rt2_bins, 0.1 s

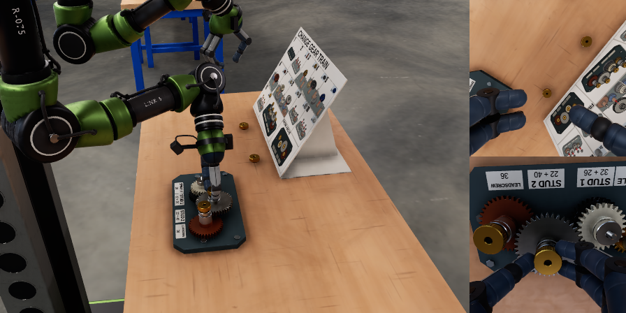R 355 -108 82, 0 -1 -100, -8 100 -1, 19, tips 0 -20 145, 12 16 146, -12 16 146. L 419 203 252, 0 0 -100, 85 52 0, 38, tips 0 28 130, 12 -27 130, -12 -27 131. Base. Camera 328 -951 698, 8 84 -53, 99 -10 -2

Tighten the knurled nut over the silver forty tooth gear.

0 128 128 128 128 128 128 213 128 116 132 128 135 130 128 136 130 128 128 128 128 128 128 180 128 128 128 128 128 128 128 128 128 128 128 128
